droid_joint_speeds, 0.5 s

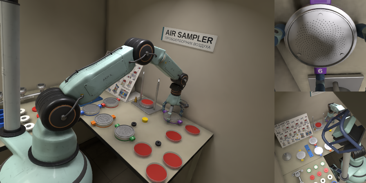R joints 19 46 68 4 55 -151, 572 -200 26, 1 0 -100, -65 76 -1, 111, tips 0 -63 147, 55 32 147, -55 31 147. Torso joints 201. Base. Camera -297 -462 586, 77 47 -43, 56 -82 10

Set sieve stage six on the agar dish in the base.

[-0.04, -0.39, 0.60, 0.00, -0.21, 0.22, 0.33, 0.000, 0.000, 0.000, 0.000, 0.000, 0.000, 0.000, 0.000, 0.000, 0.000, 0.000, 0.000, 0.000]
